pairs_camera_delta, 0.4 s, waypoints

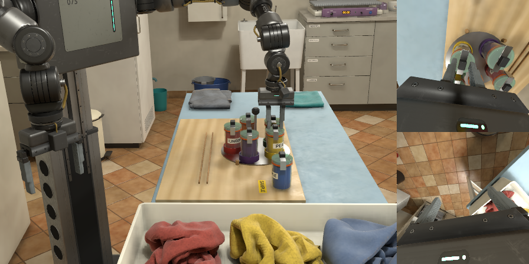R -310 99 1039, 4 93 36, 68 -29 68, 110. L 249 -23 1556, 3 93 36, -100 0 8, 29. Base. Camera 1522, -4 -93 -36

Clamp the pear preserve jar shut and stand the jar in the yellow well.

R: position x=+0 y=+0 z=+0 | L: position x=-1 y=-18 z=-6 rotation rx=+0.0 ry=+0.0 rz=-0.1 grip=+54 | base forward=+0 left=+0 turn_left=+0.0
